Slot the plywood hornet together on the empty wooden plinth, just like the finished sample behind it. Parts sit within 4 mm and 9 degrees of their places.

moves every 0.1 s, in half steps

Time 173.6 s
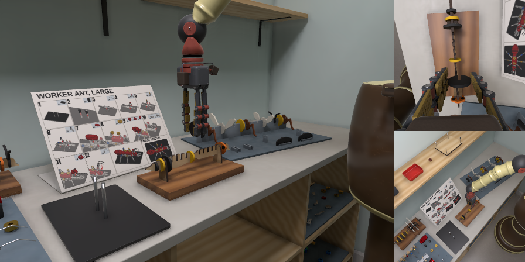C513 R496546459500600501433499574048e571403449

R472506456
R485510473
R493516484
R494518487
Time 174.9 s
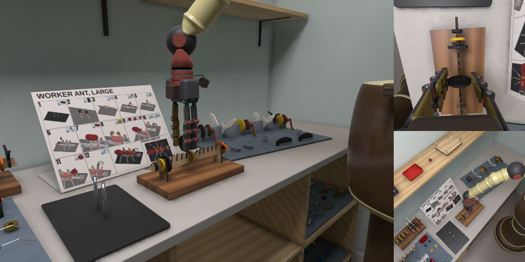C513 R490554451499600499432500573048e565411445

R504498499500498500500
R504500499
R504502499
R504500501500498500500
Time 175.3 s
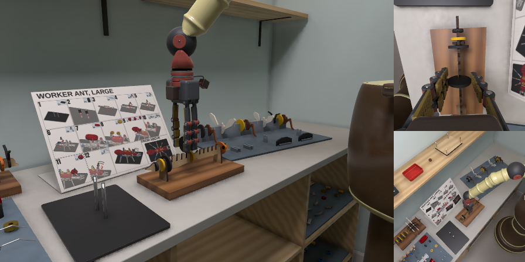C513 R490555451499600499431500573048e565412445

R506500501
R506500499
R505504497
R503504496
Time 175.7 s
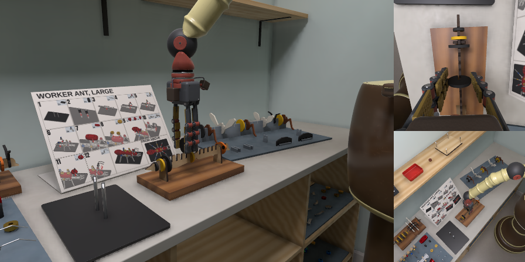C513 R490556451499600499431500572048e565412445

R503506496
R502506498
R504506501
R502504500
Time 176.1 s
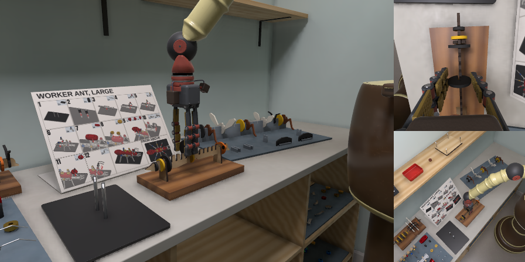C513 R490558451499600499431500572048e564413445

R502502500
R502502498
R502502498
R504504501
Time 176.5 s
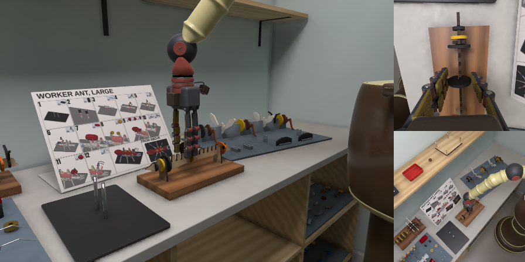C513 R490559451499600499431500572048e563414445

R504504501
R504504501
R502502498
R502502498
